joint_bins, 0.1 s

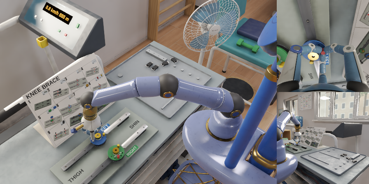R joints -48 57 -10 55 8 65 77, 516 437 57, 5 3 -100, 80 -60 2, 6, tips 0 -11 132, 10 5 132, -10 5 132. Torso joints 538. Base. Camera -133 875 1138, 44 -53 -72, -76 -65 1

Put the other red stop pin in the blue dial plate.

128 128 128 128 128 128 128 0 128 128 128 128 128 128 128 128 128 128 128 128 128
